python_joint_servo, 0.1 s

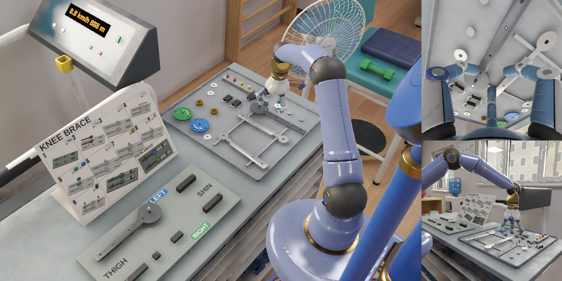R joints 42 45 6 74 -5 61 -126, 504 -350 72, 0 0 -100, -2 100 0, 44, tips 0 -31 134, 26 15 132, -26 15 132. Torso joints 538. Base. Camera -87 742 1138, 44 -53 -72, -76 -65 1
arm.servo_j([0.732, 0.789, 0.110, 1.296, -0.092, 1.058, -2.197])
arm.gripper.move(0.044)
arm.move_thumb(0.000, -0.031, 0.134)
arm.move_index(0.026, 0.015, 0.132)
arm.move_middle(-0.026, 0.015, 0.132)
torso.move(0.538)
base.move(0.000, 0.000, 0.000)

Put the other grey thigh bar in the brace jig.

arm.gripper.move(0.048)
arm.move_thumb(0.000, -0.032, 0.133)
arm.move_index(0.028, 0.016, 0.132)
arm.move_middle(-0.028, 0.016, 0.132)
